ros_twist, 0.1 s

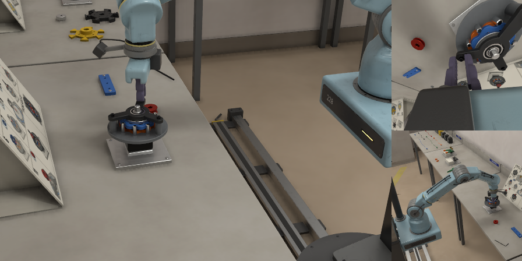R 655 -32 116, -1 0 -100, 34 94 0, 14. Base. Camera 921 1213 743, -26 -83 -49, -96 29 2

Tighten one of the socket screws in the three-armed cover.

twist: {linear: {x: 0.001, y: 0.005, z: 0.000}, angular: {x: 0.00, y: 0.00, z: 0.00}}
gripper: {position: 0.014}
cmd_vel: {linear: {x: 0.000, y: 0.000}, angular: {z: 0.00}}
